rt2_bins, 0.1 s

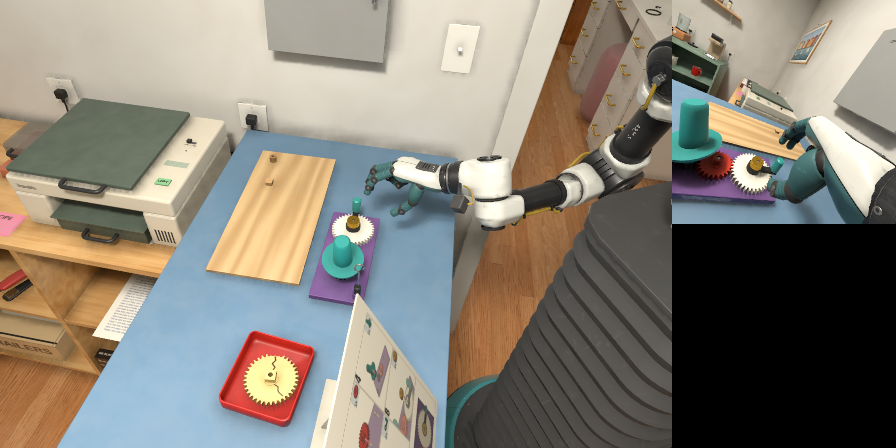R 379 -388 119, 46 -26 -85, 57 -65 50, 55, tips 15 12 124, 24 82 126, 6 82 125, -10 41 64, -22 40 57. Base. Camera 700 273 783, -22 -67 -71, -95 30 2

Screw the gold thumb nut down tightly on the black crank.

0 122 132 133 120 114 128 109 128 128 128 128 128 128 128 128 128 128 128 129 128 128 128 128 128 128
